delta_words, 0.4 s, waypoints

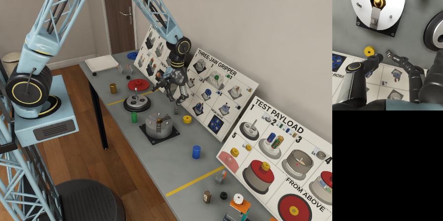R 46 680 978, -3 100 -3, -69 0 72, 22, tips 0 -24 176, 30 125 157, 0 22 178, -30 124 157. Camera 784, 0 61 79, 100 0 0

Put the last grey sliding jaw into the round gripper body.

R right 5 down 9 away 13 tipaway 2 ccw 28 tipright 1 close 1t500500500i500499500m500500500r500499500
